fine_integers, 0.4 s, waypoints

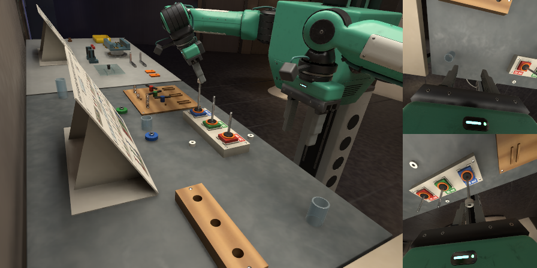R 424 -161 162, -44 12 -89, -26 -97 0, 20. L 435 299 184, 0 0 -100, 0 -100 0, 57. Base. Camera 888 659 453, -45 -76 -48, -88 47 7
42399,-16102,16152,-29727,3913,7109,1960,43469,29879,18376,31382,-25,43,5694,0,0,0

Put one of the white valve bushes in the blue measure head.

42443,-16039,11737,-29730,3913,7105,35,43476,29887,18370,31371,-25,42,5694,-1,0,2
